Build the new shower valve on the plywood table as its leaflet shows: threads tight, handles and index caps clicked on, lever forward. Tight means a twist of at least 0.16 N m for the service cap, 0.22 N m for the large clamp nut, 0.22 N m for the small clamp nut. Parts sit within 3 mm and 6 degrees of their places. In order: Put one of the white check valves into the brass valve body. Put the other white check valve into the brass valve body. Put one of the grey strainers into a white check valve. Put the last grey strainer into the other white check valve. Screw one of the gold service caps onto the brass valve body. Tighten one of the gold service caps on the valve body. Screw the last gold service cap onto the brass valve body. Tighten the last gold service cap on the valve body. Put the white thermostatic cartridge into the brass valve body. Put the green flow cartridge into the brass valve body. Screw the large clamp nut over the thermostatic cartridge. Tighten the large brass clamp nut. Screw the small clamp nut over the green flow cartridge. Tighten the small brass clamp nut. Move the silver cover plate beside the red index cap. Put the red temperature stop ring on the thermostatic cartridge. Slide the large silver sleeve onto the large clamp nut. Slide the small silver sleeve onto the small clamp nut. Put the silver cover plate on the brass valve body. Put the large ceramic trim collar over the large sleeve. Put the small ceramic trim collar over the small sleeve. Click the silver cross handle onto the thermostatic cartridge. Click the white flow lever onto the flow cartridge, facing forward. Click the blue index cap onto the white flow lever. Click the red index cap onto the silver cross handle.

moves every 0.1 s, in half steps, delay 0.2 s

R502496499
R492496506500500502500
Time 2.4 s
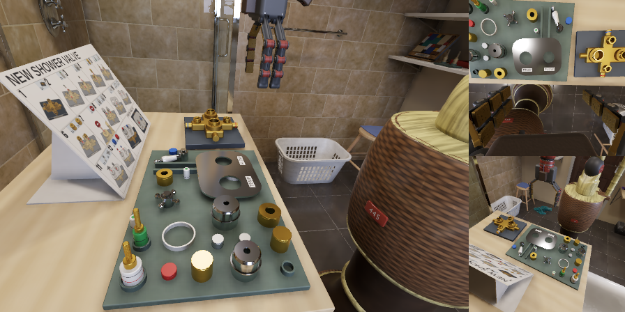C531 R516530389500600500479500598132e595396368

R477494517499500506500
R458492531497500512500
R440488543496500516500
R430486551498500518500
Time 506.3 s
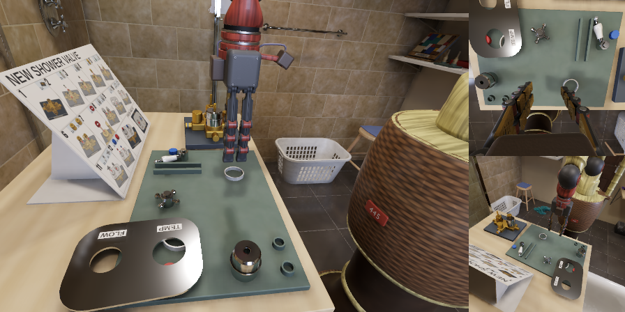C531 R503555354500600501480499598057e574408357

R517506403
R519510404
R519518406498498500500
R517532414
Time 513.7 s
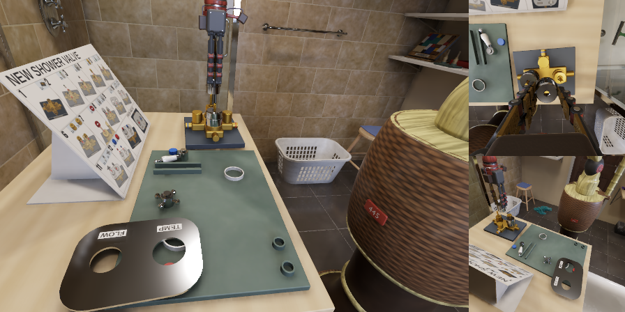C531 R486542451500600498484502599043e564422402

R499508512
hold
hold
hold
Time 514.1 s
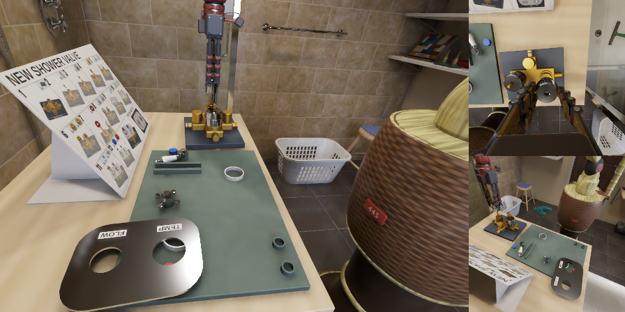C531 R485545457500600499484501599043e562425405

hold
hold
R502496499
R503496497
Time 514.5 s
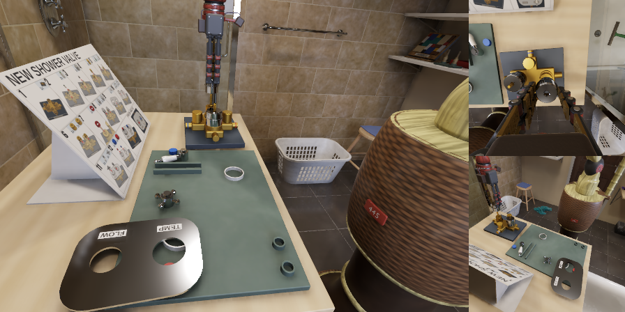C531 R485544457500600499484501599043e562425405

R505494495
R505494495
hold
hold
hold
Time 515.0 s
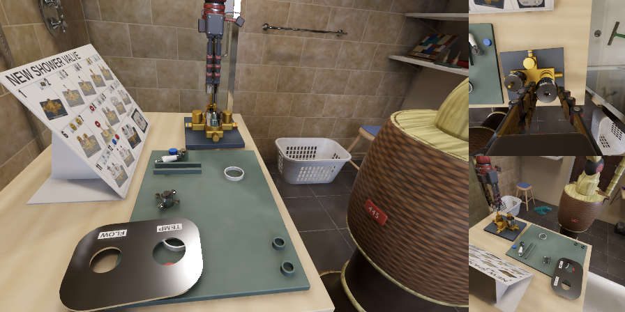C531 R486544456500600499484501599043e563425404

R500504498502500500500
R501512496
R501522496
R501528496
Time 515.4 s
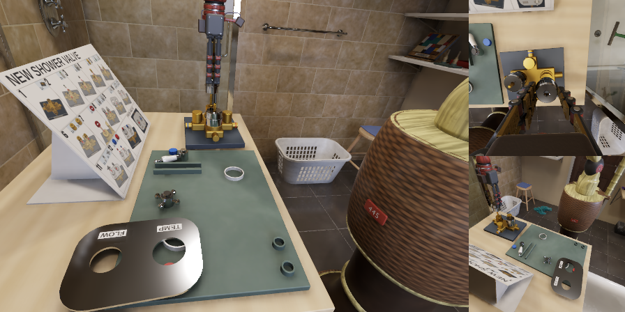C531 R485545456500600500484500599043e562425404

R501532496
R501530496
R502524499502500500500
R502516499
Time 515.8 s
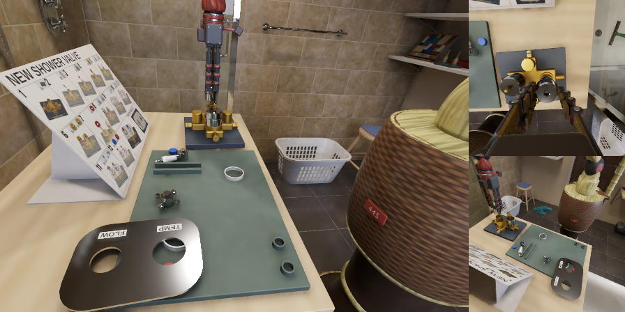C531 R485553456500600500484500599043e560429405

hold
R502498499
hold
hold
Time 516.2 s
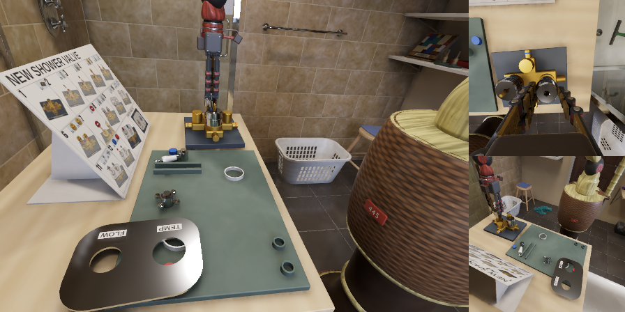C531 R485556455500600501484499599043e559430406

hold
R504496499
hold
R504498499
R504500499
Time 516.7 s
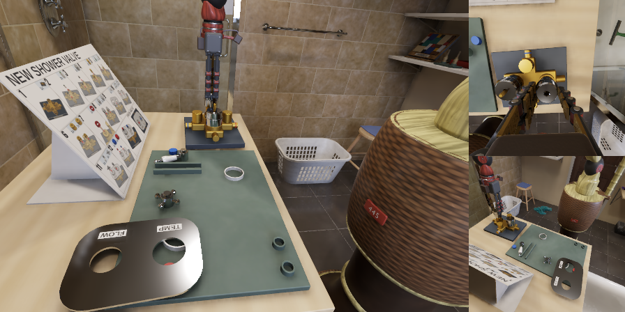C531 R485556456500600500484500599043e559430406

R502504499
R502504499
R502504499
R502502499
